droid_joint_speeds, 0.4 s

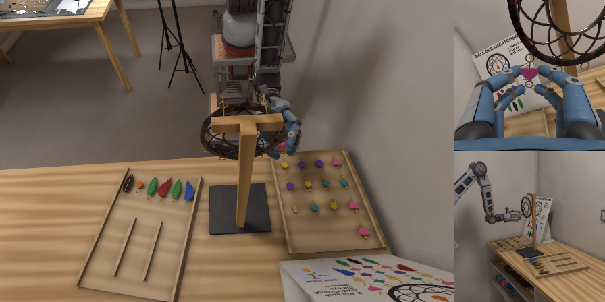R joints -5 41 134 4 -85 111, 854 31 1113, 100 0 0, 0 -93 -37, 25, tips 19 -20 147, 18 21 147, -18 16 145, -18 -15 145. Torso joints 513. Base. Camera 1146 -105 1551, -56 1 -83, 6 100 -2

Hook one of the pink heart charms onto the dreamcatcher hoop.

[0.01, 0.00, -0.04, -0.01, 0.04, 0.00, 0.92, 0.000, 0.006, -0.001, 0.000, -0.012, -0.004, 0.000, -0.008, -0.002, 0.000, 0.008, -0.001, 0.000, 0.000, 0.000, 0.000]
